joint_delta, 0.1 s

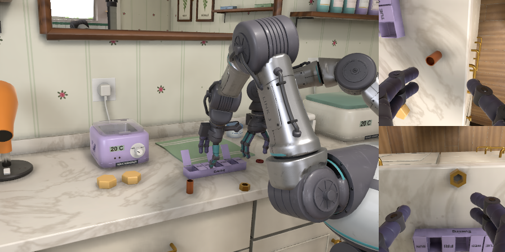R joints 135 -11 37 69 -20 -70 -52, 367 9 905, 0 -1 -100, -6 100 -1, 52, tips 0 -34 97, 8 30 97, -8 30 97. L joints 164 8 10 115 -25 -31 19, 355 165 919, 36 0 -93, -93 12 -36, 42, tips 0 28 96, 8 -25 97, -8 -25 97. Torso joints 198. Camera -358 587 1224, 86 -44 -27, -45 -89 3

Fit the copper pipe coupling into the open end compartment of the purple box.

R479470506488503520513498t500502499i500500500m500500500 L501515500530397559381491t500496499i500509499m500509499
